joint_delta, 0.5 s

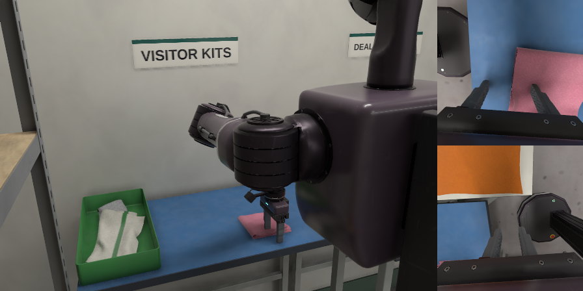R joints 119 73 -129 138 -76 -3 64, 311 -271 131, 0 0 -100, -100 4 0, 30. L joints 87 -1 -116 73 -63 5 72, 473 -41 15, 0 0 -100, 100 -7 0, 76. Torso joints 747. Base. Camera -385 486 628, 89 -35 -30, -38 -92 -3

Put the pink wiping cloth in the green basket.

R502500501500498503500500 L524637482711519430551499 T498 B500500500
